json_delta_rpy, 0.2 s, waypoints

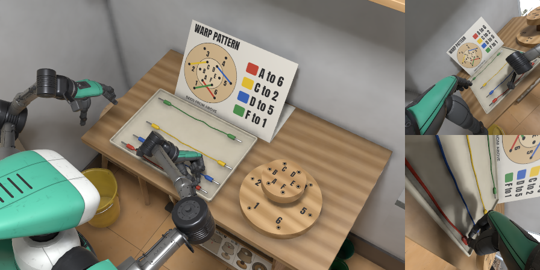R 548 -20 31, -11 -67 -74, 95 14 -28, 0, tips 13 40 123, 17 54 124, 6 45 65, -10 42 58, -21 41 52. L 417 255 275, 0 0 -100, -100 0 0, 96, tips 15 12 123, 21 -106 124, 4 -106 125, -13 -107 122, -28 -104 102. Base. Camera 60 -647 1356, 38 45 -80, 72 -69 -5

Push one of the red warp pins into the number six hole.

{"right": {"position": {"x": 0.2, "y": -0.7, "z": -1.9}, "rotation": {"roll": 0.1, "pitch": -0.2, "yaw": 0.0}, "thumb": {"thumb_x": 1.5, "thumb_y": 2.6, "thumb_z": -1.3}, "index": {"index_x": -0.2, "index_y": -1.1, "index_z": -0.7}, "middle": {"middle_x": -0.5, "middle_y": 0.0, "middle_z": -0.1}, "ring": {"ring_x": 0.0, "ring_y": 0.0, "ring_z": 1.0}, "little": {"little_x": -0.1, "little_y": -0.1, "little_z": -0.2}}, "left": {"position": {"x": 0.5, "y": -0.2, "z": -0.1}}}
